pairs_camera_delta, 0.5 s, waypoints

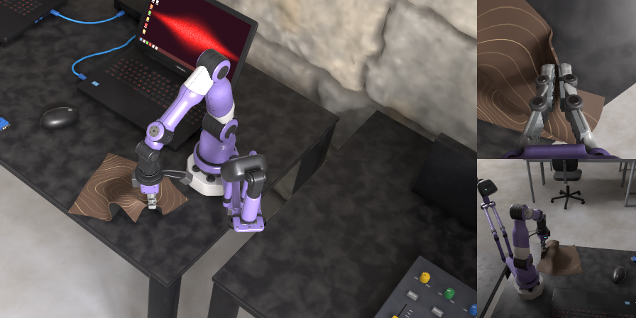R -220 110 1815, -4 61 79, 1 79 -61, 3. Camera 2234, 12 -67 -73

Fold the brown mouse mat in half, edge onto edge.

position x=+3 y=+3 z=-1 rotation rx=+0.3 ry=-1.5 rz=-1.6 grip=-2
